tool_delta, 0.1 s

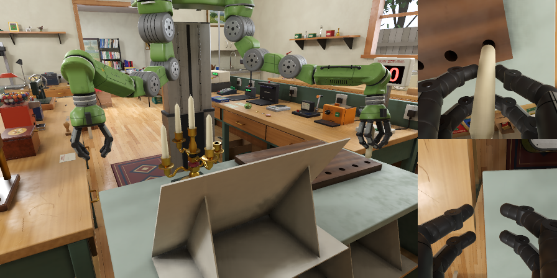R -356 291 722, 0 100 0, 89 0 45, 29, tips 18 -23 147, 18 22 147, -18 22 147, -18 -22 147. L 604 348 881, 3 97 -24, 99 0 10, 13, tips 19 13 147, 18 -16 147, -18 -6 143, -18 6 143. Base. Camera 1321, -1 33 94, 100 2 0

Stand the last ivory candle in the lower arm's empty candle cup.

R500500500500500500501t500500499i500500500m500500500r500500500 L500494499500500500488t500489496i500517493m500507497r500494497 B500500500
